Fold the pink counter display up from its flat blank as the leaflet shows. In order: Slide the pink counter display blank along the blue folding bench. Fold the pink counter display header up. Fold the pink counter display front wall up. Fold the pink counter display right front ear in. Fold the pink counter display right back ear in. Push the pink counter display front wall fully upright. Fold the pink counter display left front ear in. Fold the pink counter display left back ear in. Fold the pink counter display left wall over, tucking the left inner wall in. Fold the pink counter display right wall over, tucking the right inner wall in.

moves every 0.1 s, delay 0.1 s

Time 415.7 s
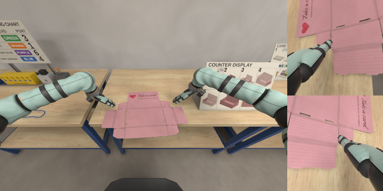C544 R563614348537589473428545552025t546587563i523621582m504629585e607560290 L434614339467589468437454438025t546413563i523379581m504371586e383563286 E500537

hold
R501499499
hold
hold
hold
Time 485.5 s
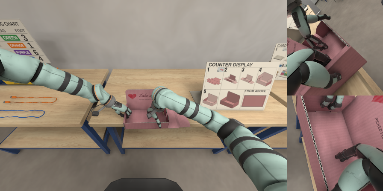C544 R511617323522592466451540577081t513485600i517589604m503594603e581587298 L468620330500600500400500496004t513455601i518439605m503438604e409522298 E500537

R504470500499487500500
R502485500
R501496500
hold
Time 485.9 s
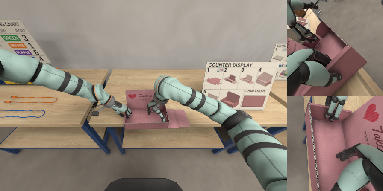C544 R512608323526591469440541569081t513485600i517591604m503594603e582581300 L468620331500600500400500496003t513455602i518440605m504439604e410522298 E500537

hold
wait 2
R500499498
hold
hold
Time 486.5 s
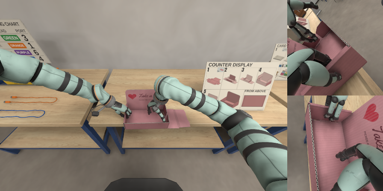C544 R512608323526591469441541569081t513485600i517591603m503594603e582581300 L468620331500600500400500496003t513455602i518440605m504439604e410522298 E500537

hold
R489492507499492499500t500504503i500493502m500494503e483500506 L500501498t502481489i499517495m500508498
R478485516499484498500t500509504i500487502m500489502 L500503498t501486493i500513496m500506498
R472483518499482498500t500511504i501487501m500488502 L499504499t501490495i500510497m500504498
R471485518499482499500t500512502i501492499m500489500 L499506500t500492497i500508498m500503499
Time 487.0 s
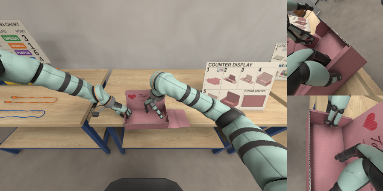C544 R506604328533590472432543559081t513489603i517581606m503587605e571578305 L468621331500600500400500496004t513456602i518440605m504439604e409523299 E500537

R471488518500482500500i500499499m500494500 L500508499t500494498i500507499
R470491516501482500500i500499500m500495500e460498505 L500508499t500495498i500506499m500502500
R467494515501482500500t500504500m500496500e456499502 L499507500i500505500
R465498514501482500500i500497500m500499500e458492501 L499506499t501495498i499504500
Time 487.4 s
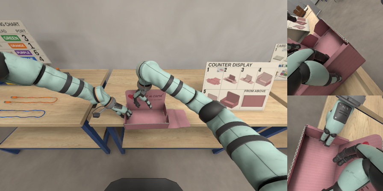C544 R493599336540590481419544538065t513500604i518576605m503578605e553576307 L468623330501600500400501496005t512457603i518440605m504439603e409525299 E500537

R462501511501482501500t500507501i500495500m500498500e459487499 L499504499
R463504509501484501500t500501500i500499500m500499500 Lt501496499m500502500
R477507505501490501500t500501500i500502500 Li500505499
R493508501 Lt501497499
